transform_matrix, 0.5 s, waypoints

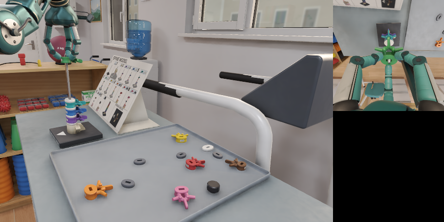R 445 394 1159, 0 0 -100, -48 -88 0, 31, tips 0 -24 153, 22 13 153, -19 11 152. Base. Camera 272 -439 1231, 55 77 -31, 82 -57 4
matrix: 0.875 -0.484 0.003 0.445 -0.484 -0.875 0.001 0.394 0.002 -0.002 -1.000 1.159; gripper: 0.031; thumb: 0.000 -0.024 0.153; index: 0.022 0.013 0.153; middle: -0.019 0.011 0.152
base: 0.000 0.000 0.000

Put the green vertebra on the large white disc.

matrix: 0.875 -0.484 0.003 0.445 -0.484 -0.875 0.001 0.393 0.002 -0.002 -1.000 1.138; gripper: 0.016; thumb: 0.000 -0.021 0.152; index: 0.014 0.011 0.150; middle: -0.010 0.008 0.148
base: 0.000 0.000 0.001
